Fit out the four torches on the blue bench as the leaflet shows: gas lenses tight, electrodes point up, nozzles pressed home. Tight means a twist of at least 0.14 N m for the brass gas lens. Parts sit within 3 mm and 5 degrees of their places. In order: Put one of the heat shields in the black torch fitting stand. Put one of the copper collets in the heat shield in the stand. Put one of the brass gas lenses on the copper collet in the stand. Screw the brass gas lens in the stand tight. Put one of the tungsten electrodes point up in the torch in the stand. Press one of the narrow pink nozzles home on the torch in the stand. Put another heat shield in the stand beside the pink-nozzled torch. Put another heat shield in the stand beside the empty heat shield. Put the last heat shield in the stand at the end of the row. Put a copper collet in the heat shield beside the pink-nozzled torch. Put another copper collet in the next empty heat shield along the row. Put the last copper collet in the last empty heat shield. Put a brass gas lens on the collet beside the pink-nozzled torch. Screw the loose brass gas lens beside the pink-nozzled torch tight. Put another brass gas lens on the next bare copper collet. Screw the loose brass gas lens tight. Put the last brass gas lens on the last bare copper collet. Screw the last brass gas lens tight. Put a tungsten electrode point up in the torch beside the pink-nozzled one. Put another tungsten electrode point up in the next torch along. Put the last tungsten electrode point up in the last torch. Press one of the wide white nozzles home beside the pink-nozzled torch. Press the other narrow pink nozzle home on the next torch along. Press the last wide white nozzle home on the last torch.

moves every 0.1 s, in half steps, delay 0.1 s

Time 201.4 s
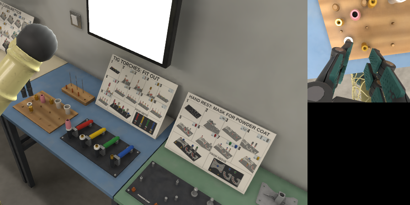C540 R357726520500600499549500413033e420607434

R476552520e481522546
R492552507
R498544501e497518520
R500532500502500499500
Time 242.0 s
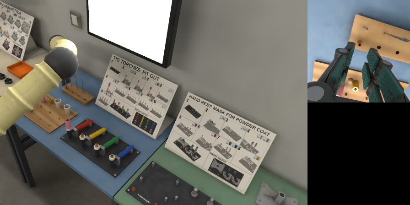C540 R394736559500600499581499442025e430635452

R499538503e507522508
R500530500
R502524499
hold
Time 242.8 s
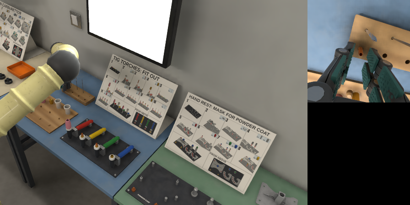C540 R394745559500600500581500442025e431640455

hold
R499500498500500500495
R497502499501498502475
hold
R500502500500500500500
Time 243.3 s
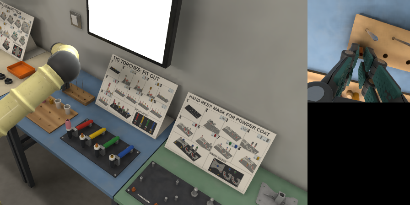C540 R394745559500600500582501442007e431640454

hold
hold
hold
R500492500
R500482500
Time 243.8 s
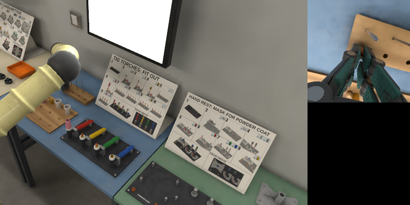C540 R394745559500600500582500442007e431641454

R500474500
R500470500
R500466500
R500462500e500488489
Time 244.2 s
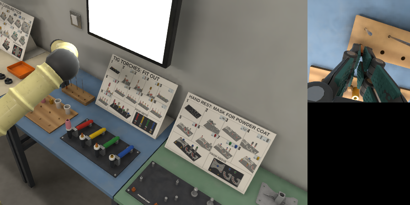C540 R394739559500600500582500442007e431638453

R502450493
R511444483
R527452458e524474452
R544470431
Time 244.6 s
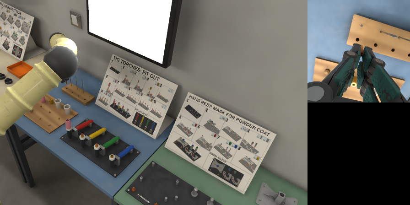C540 R396728556500600501582500442007e431633449

R554482419e548482419
R553486415
R553486415e542488415
R556484416
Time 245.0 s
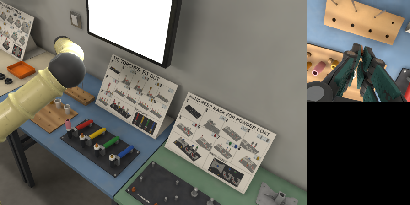C540 R407724539500600501582501442007e441628432

R558486416e539494412
R555486415
R555486415e535500407
R555486415
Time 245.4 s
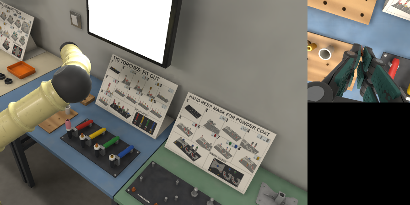C540 R419721520500600501582501442007e449627412

R555488415e528508406
R555488415
R554488417e522516408
R556488416
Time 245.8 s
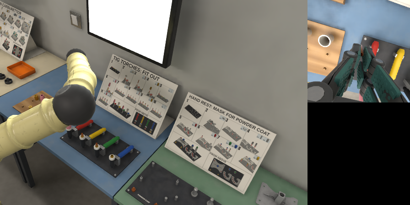C540 R432718501500600501582501442007e456628390

R554490417e518522407
R551490416
R550492414e512532403
R549494410
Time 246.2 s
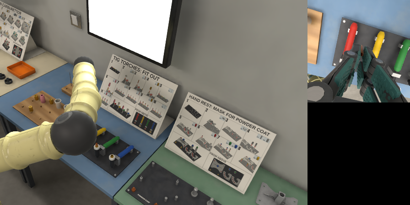C540 R443716483500600501582501442007e460633368

R551494410
R550494414e505548406
R551494416
R552494413
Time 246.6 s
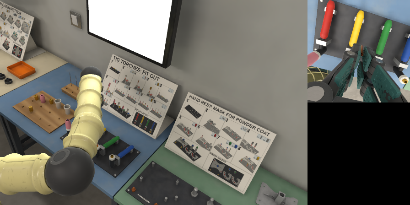C540 R454715463500600501582501442007e462643346

R552494412e499566413
R550494412
R550496414
R549496417
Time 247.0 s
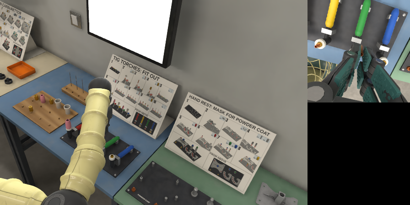C540 R466714444499600501582501442007e461658326

R544498425
R534506438e492578458
R521522460
R511536479
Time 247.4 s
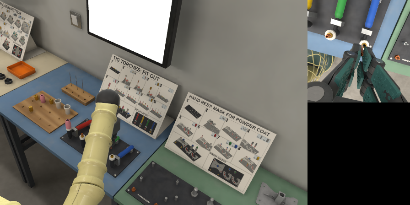C540 R474715429500600501582501442007e459676312

R503534492
R499524498
R498510501
hold
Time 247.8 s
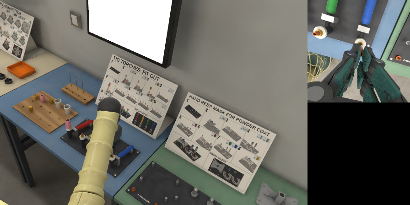C540 R475721427500600500582500442007e458682310

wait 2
R498500501
R498502501
R498504501
R498504501
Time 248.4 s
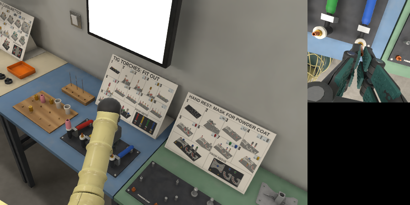C540 R475722427500600500582500442007e458682309

R498504501
hold
R498502501
R499504503
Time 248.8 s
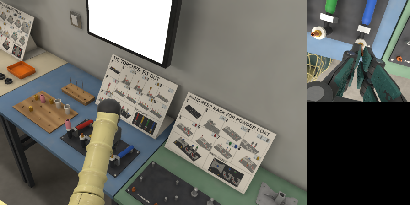C540 R475723427500600500582500442007e458682309

hold
R500502500
R499502498
R498504501
